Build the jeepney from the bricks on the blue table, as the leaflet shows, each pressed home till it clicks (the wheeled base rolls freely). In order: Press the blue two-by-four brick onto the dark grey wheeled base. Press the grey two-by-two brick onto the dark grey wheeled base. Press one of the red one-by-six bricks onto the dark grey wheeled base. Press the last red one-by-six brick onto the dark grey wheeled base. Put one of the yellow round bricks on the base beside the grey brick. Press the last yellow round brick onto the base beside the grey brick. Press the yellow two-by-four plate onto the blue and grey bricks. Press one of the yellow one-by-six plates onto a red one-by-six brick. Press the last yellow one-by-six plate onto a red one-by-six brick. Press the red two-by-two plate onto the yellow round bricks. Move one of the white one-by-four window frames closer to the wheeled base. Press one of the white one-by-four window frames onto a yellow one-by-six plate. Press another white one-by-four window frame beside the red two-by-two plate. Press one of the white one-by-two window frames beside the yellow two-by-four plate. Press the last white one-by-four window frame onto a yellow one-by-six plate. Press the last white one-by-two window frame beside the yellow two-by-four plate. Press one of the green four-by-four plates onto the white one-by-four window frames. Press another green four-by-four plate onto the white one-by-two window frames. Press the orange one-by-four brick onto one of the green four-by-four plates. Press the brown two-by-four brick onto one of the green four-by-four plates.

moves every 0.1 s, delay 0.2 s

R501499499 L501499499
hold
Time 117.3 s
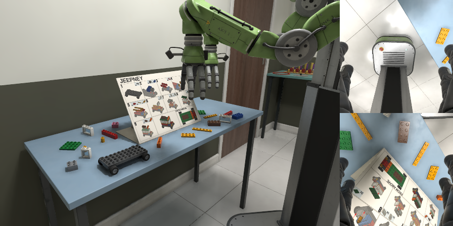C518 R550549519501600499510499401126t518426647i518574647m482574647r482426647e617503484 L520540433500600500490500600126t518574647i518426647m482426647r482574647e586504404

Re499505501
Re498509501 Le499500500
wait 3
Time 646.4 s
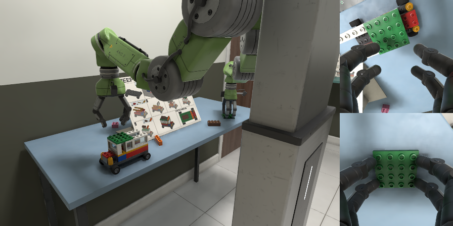C518 R587598547501600500496500400051t518466646i518534646m482534647r482466647e580525473 L453565425499600500406499466045t518530646i518470647m482469647r482531647e505519371

L505498503 B500452500
Rm500501500 B500446500
Ri500500501 B500444500
B500443500
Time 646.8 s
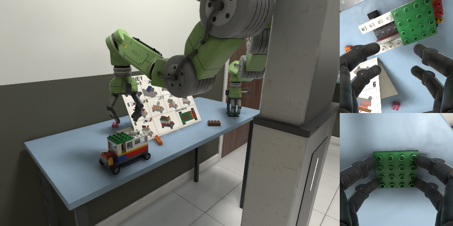C518 R600599560501600500496500400052t518466647i518534646m482534646r482466647e594525486 L466564438500600500406500466045t518530646i518470647m482469647r482531647e519519384

B500447500
B500454500
Rm500499501 B500462500
B500472500
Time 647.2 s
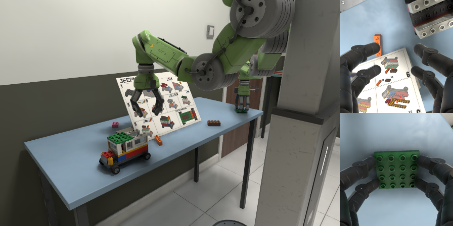C518 R617599576501600499496499400053t518466647i518535647m482535646r482466647e610525502 L483564454499600500406499466045t518530646i518470647m482469647r482531647e536519400

Ri500498501 B500484500
hold
Ri500498500
Ri500498500
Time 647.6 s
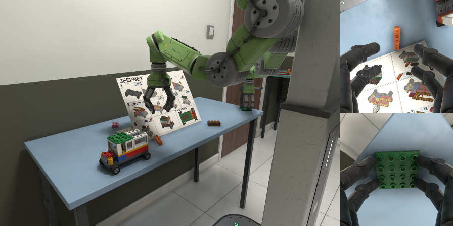C518 R625599583500600499496499400053t518466647i518535647m482535647r482466647e616525507 L491564461499600500406499466045t518530646i518470647m482469647r482531647e541519405

hold
hold
R503500499t501501499 L501503500
R505500498i500499499 L500508500i500501500m500501500r500498500
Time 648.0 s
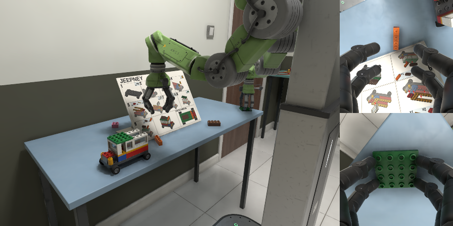C518 R624598583501600500496500400053t518465647i518534647m482534647r482466647e616525507 L490565460499600500406500466045t518530646i518470647m482469647r482531647e541519405

R508500496 L500514501t500499500r500499500
R511500494t500501500 L500520501t500498500m500502500r500498500
R513500493 L499525501t500496500i500506499m500505499r500494499
R515500492 L499527502t500498500i500502500m500502500r500498500
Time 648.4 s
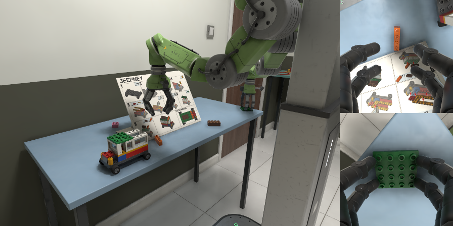C518 R627598582501600500496500400052t519466646i518534646m482533647r482466647e616525506 L490569461500600500406500466044t518530646i518470647m482470647r482530647e541521405

R516500492 L500527503t500497499i500505499m500504499r500495499
R516500493t500501500 L500526502t500499500i500501500m500501500r500499500
R516500494i500499500 L499524501t500500501i500499500m500500501r500501500
R516500493m500501499 L499522501t500501501m500499501
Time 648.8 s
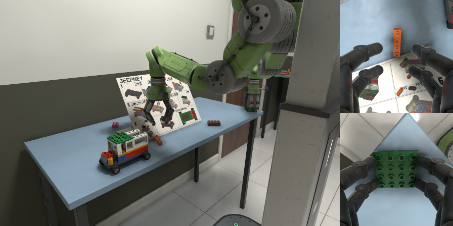C518 R633598579501600500496500400052t519466646i518534646m482534647r482466647e618526504 L490581463500600500406500466036t518527646i518474646m482473646r482526646e541525406

R515500493t499502500 L499520500
R514500494 L500518500
R513500495 L501515499
R512500496 L500514499
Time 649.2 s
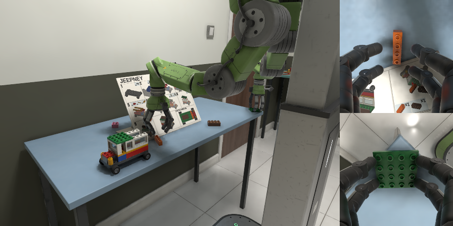C518 R639598577501600500496500400052t518466646i518534646m482534646r482466647e620526503 L489590463500600500406500466038t518527647i518473646m482473647r482527646e541527406

R511500497m500500501 L500512499
R510500498i500499501 L500511499
R509500499 L500507500
R508500499t501501500m500499500 L501505500
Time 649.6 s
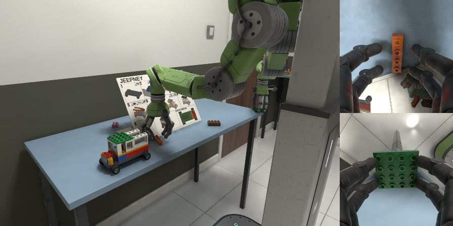C518 R644599576501600500496500400052t518466646i518534646m482535646r482466647e621526503 L489596463500600500406500466038t518527647i518473646m482473647r482527646e541529406

R506500499i500499500
R504501499t501500500
hold
hold
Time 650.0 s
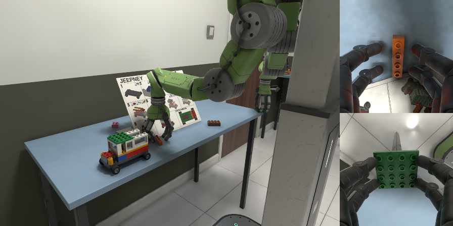C518 R647598576501600500496500400052t519466647i518534647m482534647r482466647e622526503 L489598463500600500406500466038t518527647i518473646m482473647r482527646e541529406

hold
R500500499 L500500498
R500499499r500501499
R501498500i500499499 L500499498500501500500
R501497500 L500499498
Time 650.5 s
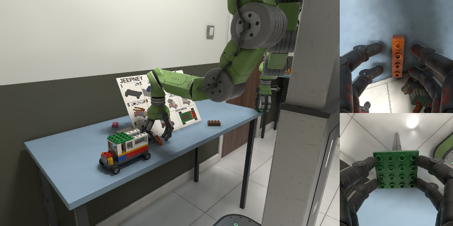C518 R647598576501600500496500400052t519466647i518534647m482534646r482465647e622526503 L489598463499600500406500466038t518527647i518473646m482473647r482527646e541529406

R501496500
L499500498
R500497499i500501500
Rr500499501
